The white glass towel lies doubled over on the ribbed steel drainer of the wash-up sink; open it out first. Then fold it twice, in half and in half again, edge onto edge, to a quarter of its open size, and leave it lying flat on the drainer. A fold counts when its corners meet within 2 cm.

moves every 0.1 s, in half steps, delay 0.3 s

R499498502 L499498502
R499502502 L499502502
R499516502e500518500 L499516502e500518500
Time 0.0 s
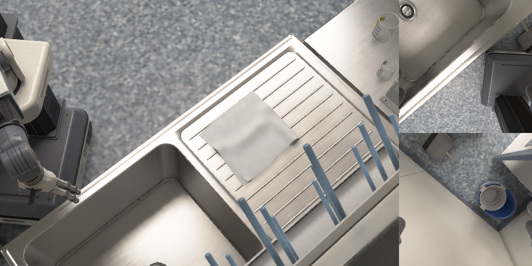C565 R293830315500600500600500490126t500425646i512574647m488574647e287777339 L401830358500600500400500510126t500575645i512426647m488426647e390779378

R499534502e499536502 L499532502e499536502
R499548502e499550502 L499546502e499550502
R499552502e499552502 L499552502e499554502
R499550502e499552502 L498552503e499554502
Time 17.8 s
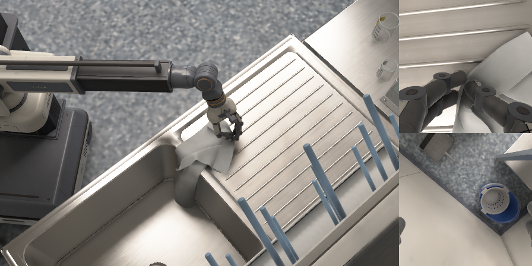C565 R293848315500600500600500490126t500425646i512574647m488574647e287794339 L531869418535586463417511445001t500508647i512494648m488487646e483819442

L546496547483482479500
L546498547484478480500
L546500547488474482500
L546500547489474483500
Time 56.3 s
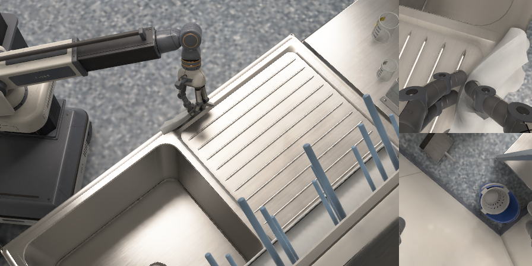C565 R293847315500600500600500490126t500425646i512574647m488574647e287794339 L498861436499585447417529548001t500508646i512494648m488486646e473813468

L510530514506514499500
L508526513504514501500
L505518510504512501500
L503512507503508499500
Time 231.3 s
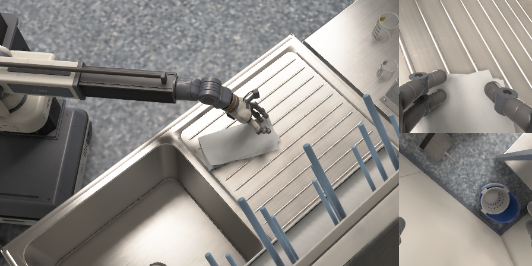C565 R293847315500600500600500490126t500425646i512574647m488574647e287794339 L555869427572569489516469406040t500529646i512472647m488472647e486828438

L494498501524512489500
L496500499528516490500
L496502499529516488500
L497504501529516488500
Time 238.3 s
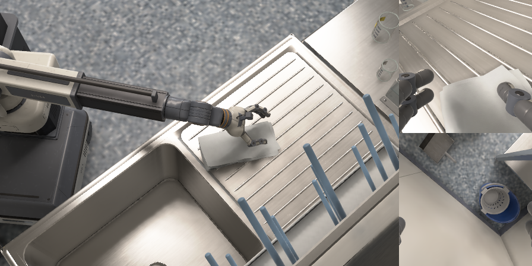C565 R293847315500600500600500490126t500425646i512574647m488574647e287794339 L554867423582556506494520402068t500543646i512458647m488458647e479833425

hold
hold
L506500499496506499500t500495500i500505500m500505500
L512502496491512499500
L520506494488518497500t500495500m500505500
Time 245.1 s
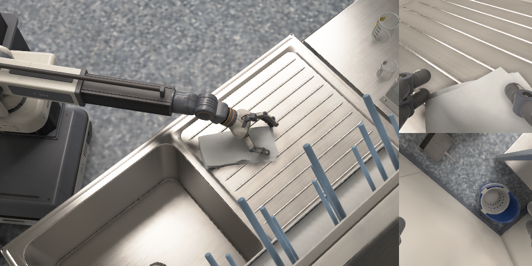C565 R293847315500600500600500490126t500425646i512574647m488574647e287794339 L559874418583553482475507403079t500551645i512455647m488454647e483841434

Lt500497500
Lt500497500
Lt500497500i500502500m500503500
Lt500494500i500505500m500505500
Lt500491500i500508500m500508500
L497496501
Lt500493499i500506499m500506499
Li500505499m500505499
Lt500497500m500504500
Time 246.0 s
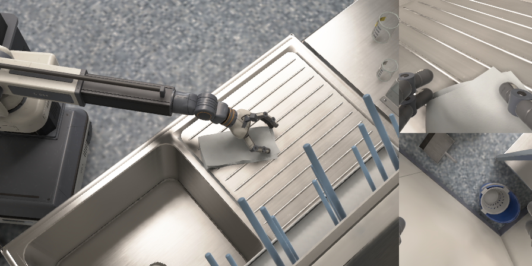C565 R293847315500600500600500490126t500425646i512574647m488574647e287794339 L559874418583553482475507403068t500544646i512459647m488458647e483841434

Lt500498500i500503500m500504500
hold
hold
Lt500499500i500501500m500502500
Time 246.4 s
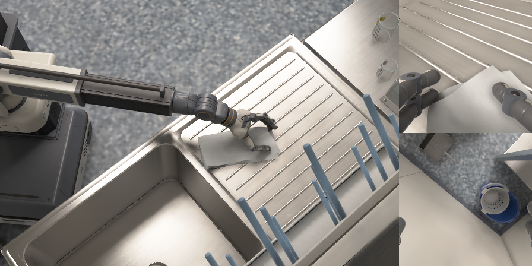C565 R293847315500600500600500490126t500425646i512574647m488574647e287794339 L559874418583553482475507403055t500537645i512466646m488464646e483841434

L499492502
L499480502
L496462502t500502500i500496500m500498500
L491446503t500510500i500488500m500489500
L483440504t500511500i500487500m500488500
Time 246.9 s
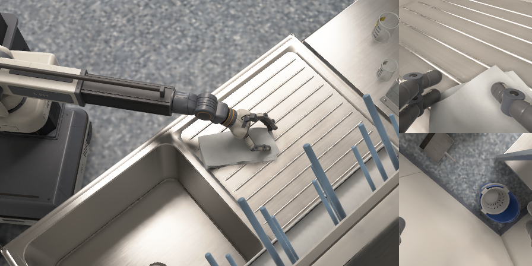C565 R293847315500600500600500490126t500425646i512574647m488574647e287794339 L559874418583553482475507403052t500536645i512467646m488466646e483841434

L474440507
L472450506
L482470505
hold
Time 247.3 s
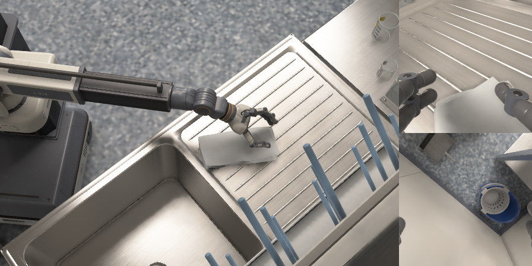C565 R293847315500600500600500490126t500425646i512574647m488574647e287794339 L558865418583553482475507403067t500543645i512459646m488459646e482833434

L499496502
hold
L497500501502498501500
L497508501508496503500
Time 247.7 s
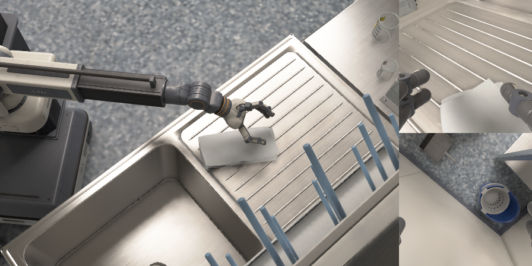C565 R293847315500600500600500490126t500425646i512574647m488574647e287794339 L554859419583553482475507403075t500546645i512454646m488455646e479828435

L498518499517496504500
L498530496528494504500
L498536496530494505500
L497536498524494504500
L495532504515496503500
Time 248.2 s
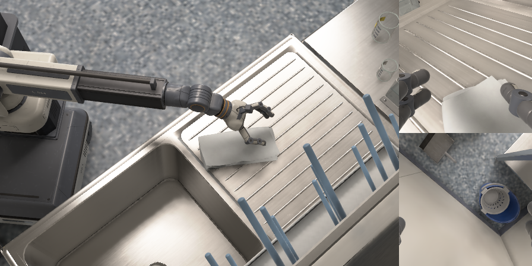C565 R293847315500600500600500490126t500425646i512574647m488574647e287794339 L554861419582555487477512404075t500547645i512454646m488455646e479829432

L490524508
L484516518502500501500
L474506529
L469500537
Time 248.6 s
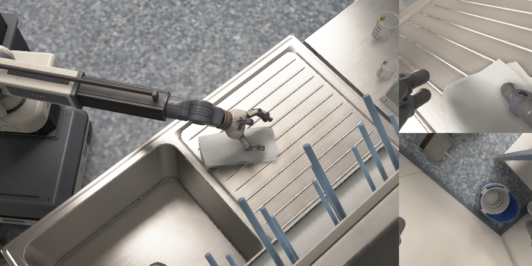C565 R293847315500600500600500490126t500425646i512574647m488574647e287794339 L554869419581558500480528406075t500547645i512454646m488455646e480834425

L467498540
L469496544
L474496547t500500501
L478496545
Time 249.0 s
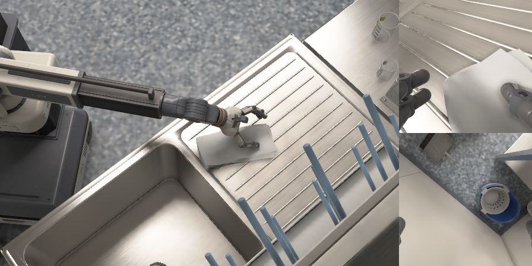C565 R293847315500600500600500490126t500425646i512574647m488574647e287794339 L549872424581559500479529406075t500547645i512454646m488455646e475836430

L482498536
L486498525
hold
hold
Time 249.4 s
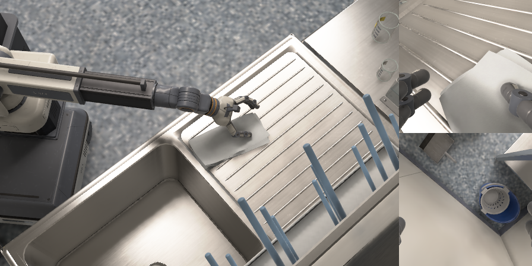C565 R293847315500600500600500490126t500425646i512574647m488574647e287794339 L544872433581559500479529406075t500547646i512454646m488455646e470836437

L499496502
hold
L498498506
L500498514
L501498527
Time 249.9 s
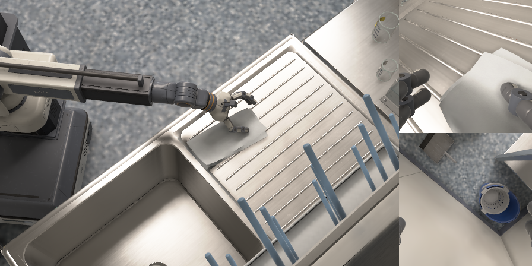C565 R293847315500600500600500490126t500425646i512574647m488574647e287794339 L543872436581559500479528406075t500547646i512454646m488455646e468836440

L502498542t500500499
L502496549
L502496552
L502490544
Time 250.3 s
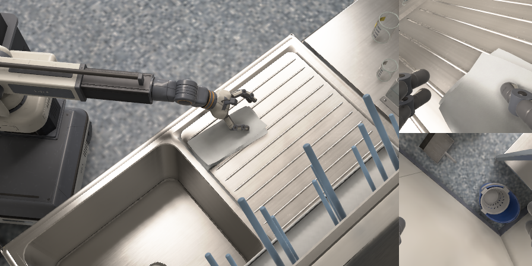C565 R293847315500600500600500490126t500425646i512574647m488574647e287794339 L543872439581559500479528406075t500547646i512454646m488455646e468836442

L499476531
L496466509499504502500
L492470490495514504500
L489480476492524505500
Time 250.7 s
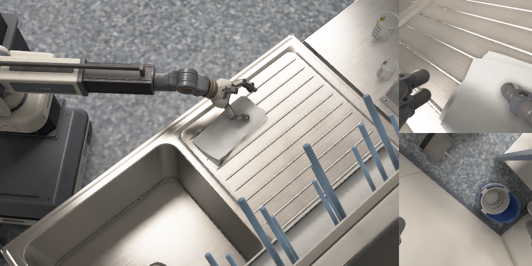C565 R293847315500600500600500490126t500425646i512574647m488574647e287794339 L544871448581559500479528406075t500547645i512454646m488455646e469835450

L489488466488530504500
L487494461487534506500
L488494459486536507500
L488494459484538506500
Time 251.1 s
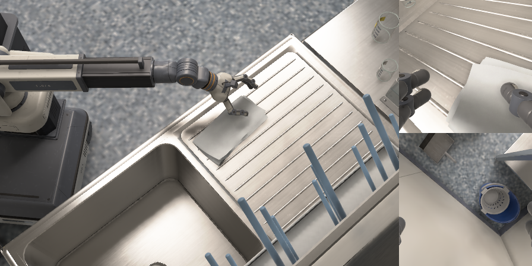C565 R293847315500600500600500490126t500425646i512574647m488574647e287794339 L543866447579561491470525408075t500547645i512454646m488455646e469830454

L488494459484538506500
L487496461486536507500
L489496462486536507500
L490498460486536507500
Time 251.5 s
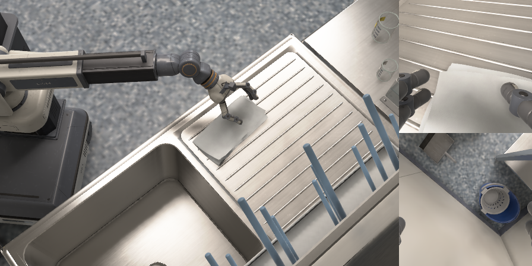C565 R293847315500600500600500490126t500425646i512574647m488574647e287794339 L540866438571562466447515416075t500547645i512454646m488455646e472829459

L488498459487536506500
L489496462487534506500
L491496470490526505500
L494496480492518505500
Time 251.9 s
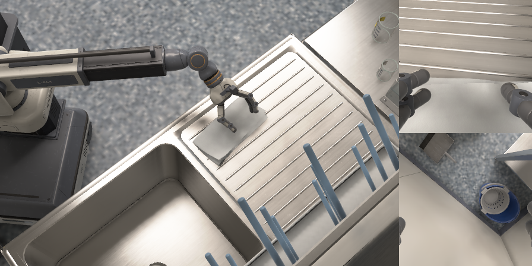C565 R293847315500600500600500490126t500425646i512574647m488574647e287794339 L538865429556560443427504432075t500547645i512454646m488455646e478830463

hold
hold
hold
Lt500502501i500493500m500493500
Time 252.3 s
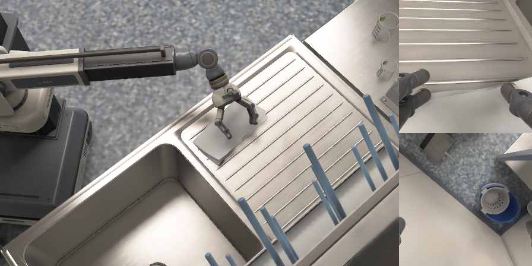C565 R293847315500600500600500490126t500425646i512574647m488574647e287794339 L536865422542558430415496447075t500547645i512454646m488455646e485831464

Li500494500
Li500493499m500493499
Li500493499m500493499
Li500493499m500493499
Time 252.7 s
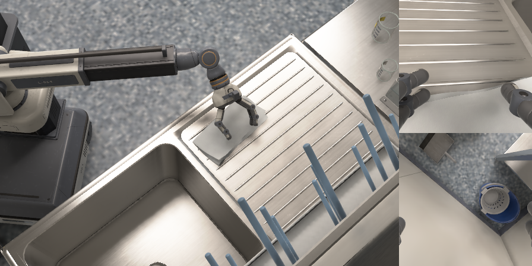C565 R293847315500600500600500490126t500425646i512574647m488574647e287794339 L536865422541557429415496448076t500547645i512453646m488454646e486831464

Li500493499m500493499
Li500493499m500493499
Li500494499m500494499
Li500495499m500495499
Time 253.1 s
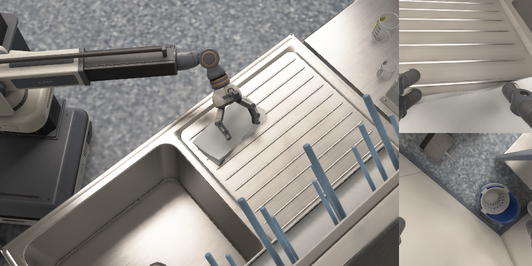C565 R293847315500600500600500490126t500425646i512574647m488574647e287794339 L536865422541557429415496448087t500549646i512445646m488445646e486831464

Li500496500m500496500
Lt500499500i500497500m500497500
Lt500499499
Li500497500m500497500
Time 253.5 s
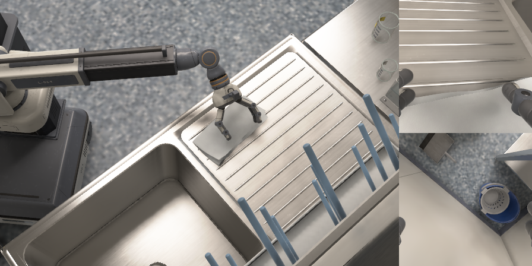C565 R293847315500600500600500490126t500425646i512574647m488574647e287794339 L536865422541557429415496448094t500549646i512438645m488438645e486831464

L498502499498502499500t500499499
L498508499497504498500t500498500i500497500m500497500
L499516497497506498500t500498500i500497500m500497500
L498520496498506496500
L498518496498504496500i500497500m500497500
L498512499497504498500t500499500i500497500m500497500
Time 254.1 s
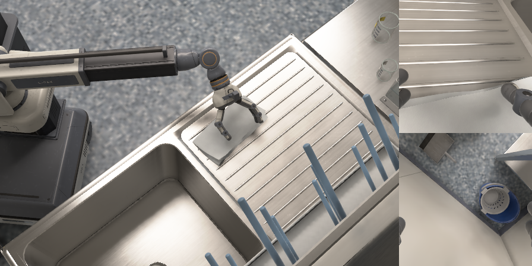C565 R293847315500600500600500490126t500425646i512574647m488574647e287794339 L536866421540556428414496449098t500547645i512432644m488432644e486832465

L498504499t500499499
Li500497499m500497499
Lt500499499i500497499m500497499
Li500497499m500497499
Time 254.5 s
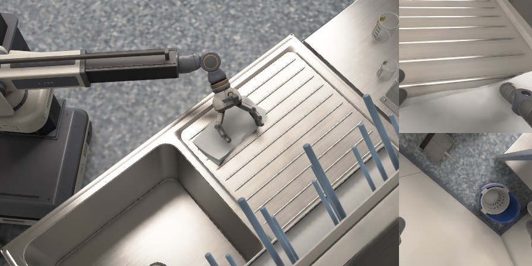C565 R293847315500600500600500490126t500425646i512574647m488574647e287794339 L536870420539554425412496452100t500545645i512428644m488429644e487837465

Lt500501500i500502502m500502502
Li500502502m500502502
hold
Li500502502m500502502
Li500502502m500502502
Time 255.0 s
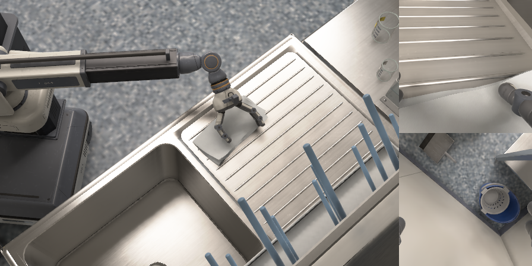C565 R293847315500600500600500490126t500425646i512574647m488574647e287794339 L536871420538554425412496453102t500544644i512425644m488425644e487838465

hold
Li500499500m500500501
Lm500498500
Li500497499m500497499
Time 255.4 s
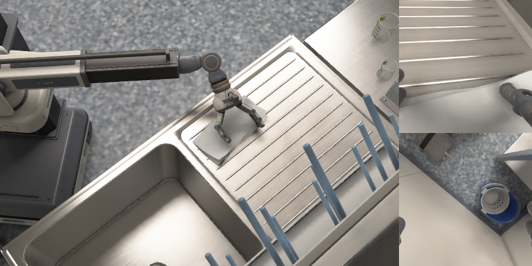C565 R293847315500600500600500490126t500425646i512574647m488574647e287794339 L536871420538554425412496453100t500545644i512428647m488428647e487838465

Lm500496499
Lm500497499
Li500498500
hold
L499496502i500499500
L501498503504496498500
L504498505505494496500
L507498507508490495500t500499500
L510500511509486494500
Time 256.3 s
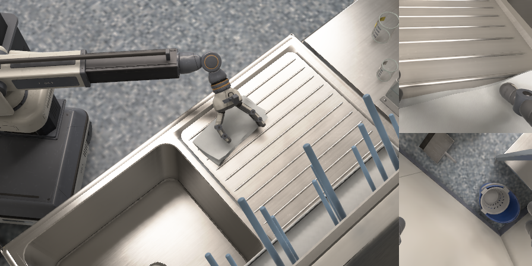C565 R293847315500600500600500490126t500425646i512574647m488574647e287794339 L536871420538554425412496452104t500545644i512424646m488424646e487838465

L506500509509486494500
L506500506506490494500
hold
L499498502501498498500
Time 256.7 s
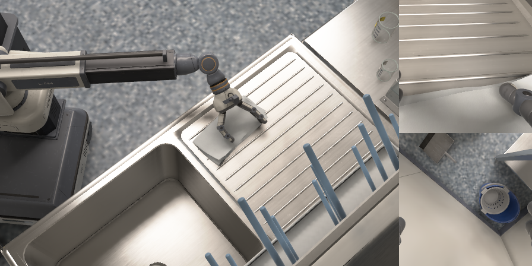C565 R293847315500600500600500490126t500425646i512574647m488574647e287794339 L538872422546557432416502445104t500545644i512424646m488424646e485837464

hold
hold
L501498503
L501502506499502502500
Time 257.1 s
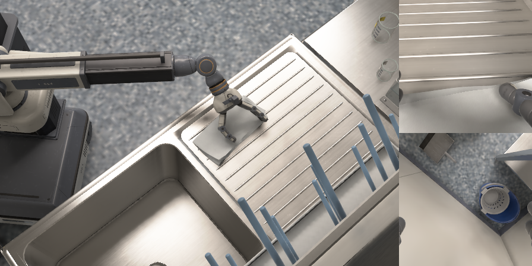C565 R293847315500600500600500490126t500425646i512574647m488574647e287794339 L539872423550557434418505443104t500545644i512424646m488424646e483837462

L503504507
L503506507499504502500
L501506506
hold
